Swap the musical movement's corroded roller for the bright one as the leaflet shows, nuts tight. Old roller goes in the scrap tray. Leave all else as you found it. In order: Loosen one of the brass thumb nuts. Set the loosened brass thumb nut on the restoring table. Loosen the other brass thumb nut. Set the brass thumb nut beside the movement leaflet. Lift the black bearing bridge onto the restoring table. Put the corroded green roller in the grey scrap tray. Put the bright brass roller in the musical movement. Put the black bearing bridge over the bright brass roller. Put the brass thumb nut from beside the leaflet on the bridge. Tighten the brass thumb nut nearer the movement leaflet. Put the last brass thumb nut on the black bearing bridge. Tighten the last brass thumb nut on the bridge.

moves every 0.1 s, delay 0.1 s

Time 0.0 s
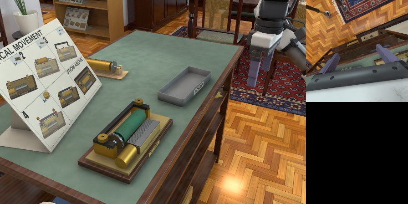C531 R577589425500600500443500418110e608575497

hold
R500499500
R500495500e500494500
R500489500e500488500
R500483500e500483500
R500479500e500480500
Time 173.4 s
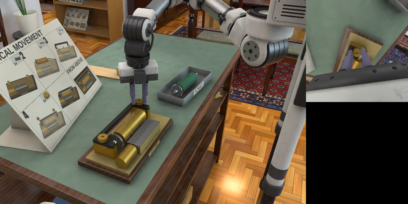C531 R493619438500600500598500520023e535546517

R499499500500508500500
R499499500500514500500
R499499500500511500500
hold
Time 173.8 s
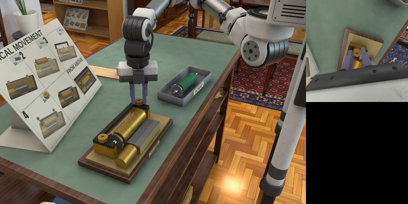C531 R493619438500600500600500508023e535545517

hold
R499499500500501501515
R499499500500501501508
hold
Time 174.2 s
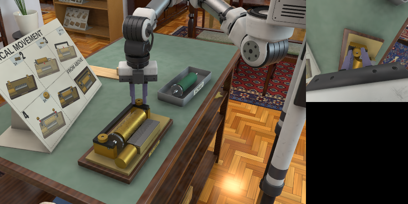C531 R493619438500600500600500506023e535545517

hold
hold
hold
hold
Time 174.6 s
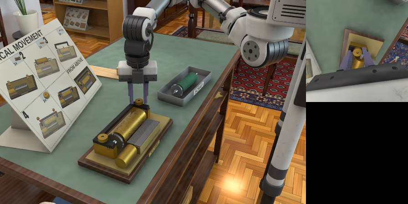C531 R492618438499600500600501506031e535545517

hold
R501491500500500500526e502501501
R501480500e502506504
R502467501500499500500e502506504
R505459501500497500500e506496503
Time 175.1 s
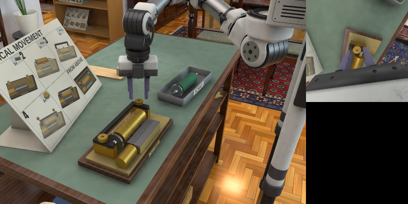C531 R493613438499600500600501506042e536546518

R513457502500492500500e511489502
R522460503500487499500e515489505
R533470504500481499500e517496509
R542481506501475500500e518505514
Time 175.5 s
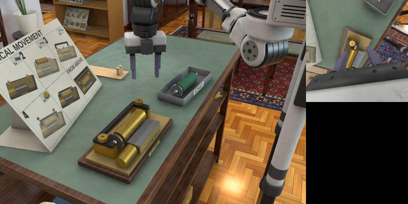C531 R500595439499600500598501520057e540543519

R545492506501474500500
R543499504500475499500
R534501503500480499500
R524501503500486499500e511502506
